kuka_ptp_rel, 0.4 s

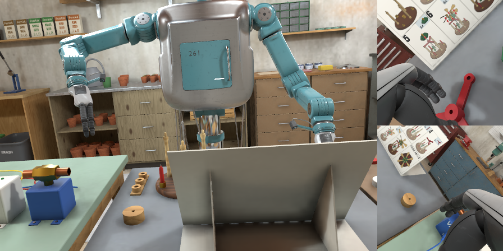R joints 41 77 -53 106 72 -42 7, 458 -379 243, 0 1 -100, 93 37 0, 96, tips 15 -12 123, 21 106 124, 4 106 125. L joints 13 23 -7 78 25 -49 -1, 494 336 46, 0 0 -100, -100 6 0, 43, tips 15 -18 125, 21 -75 126, 4 -76 125. Torso joints 418. Base. Camera 1400 2 469, -97 -7 -25, -5 100 -8

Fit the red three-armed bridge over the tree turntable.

L: PTP_REL {A1 0.26, A2 -0.84, A3 -0.58, A4 -4.11, A5 0.04, A6 4.17, A7 -1.26}
L: GRIP(37.7)
L: SET_thumb({thumb_x 0.1, thumb_y -0.8, thumb_z -0.4})
L: SET_index({index_x -0.1, index_y 2.5, index_z 0.5})
L: SET_middle({middle_x 0.0, middle_y 2.8, middle_z -0.3})
